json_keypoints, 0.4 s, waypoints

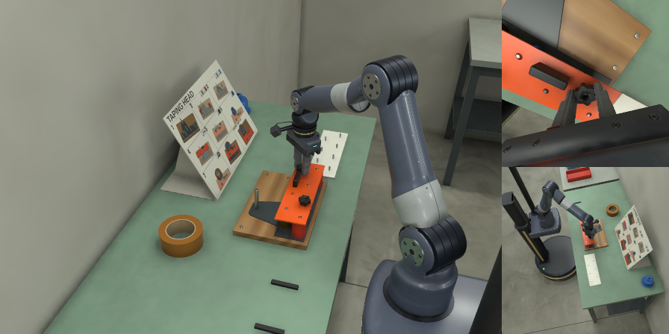R 425 -323 103, 1 0 -100, 72 -69 0, 30. Base. Camera 177 914 997, 25 -77 -58, -95 -31 -1
{"arm": {"points": [424.4, -323.4, 223.0, 407.3, -306.0, 102.9, 443.3, -340.3, 103.1]}, "base": [0.0, 0.0, 0.000]}

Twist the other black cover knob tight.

{"arm": {"points": [423.7, -323.6, 222.5, 418.8, -315.3, 102.5, 430.2, -331.7, 102.6]}, "base": [0.0, 0.2, 0.000]}
